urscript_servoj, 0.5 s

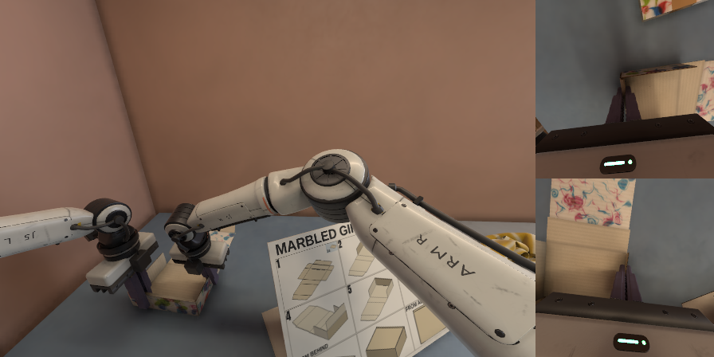R joints 106 -6 -125 66 -74 65 -87, 561 8 17, 23 -11 -97, -44 -90 0, 1. L joints 103 28 -117 78 -71 72 108, 543 174 27, -1 -3 -100, 90 -44 0, 6. Torso joints 286. Base. Camera 158 -29 492, 88 -29 -39, -31 -95 0
servoj([1.8486, -0.1025, -2.1852, 1.1576, -1.2980, 1.1378, -1.5153]) # right
rq_move(252) # right
servoj([1.8036, 0.4899, -2.0363, 1.3555, -1.2478, 1.2645, 1.8776]) # left
rq_move(244) # left
set_torso([0.286])
set_base([0.000, 0.000, 0.0000])

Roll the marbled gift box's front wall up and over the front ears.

servoj([1.8468, -0.1049, -2.1861, 1.1527, -1.2981, 1.1385, -1.5157]) # right
rq_move(254) # right
servoj([1.7843, 0.4858, -2.0408, 1.3473, -1.2556, 1.2487, 1.8756]) # left
rq_move(245) # left
set_base([0.000, 0.000, 0.0001])
